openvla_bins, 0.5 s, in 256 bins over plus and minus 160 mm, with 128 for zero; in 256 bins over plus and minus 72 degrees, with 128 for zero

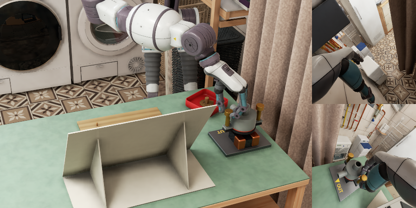R 232 18 1655, -3 85 53, 84 31 -44, 21, tips 21 37 154, 34 77 155, 9 79 154. L 923 -223 1964, -3 84 53, -12 -53 84, 119, tips 21 13 152, 30 -130 154, 6 -130 154. Camera 1035, 2 -85 -53

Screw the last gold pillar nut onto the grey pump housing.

128 128 129 127 187 166 3 130 145 122 126 120 124 127 120 124 128 128 128 128 128 128 255 128 128 128 128 128 128 128 128 128
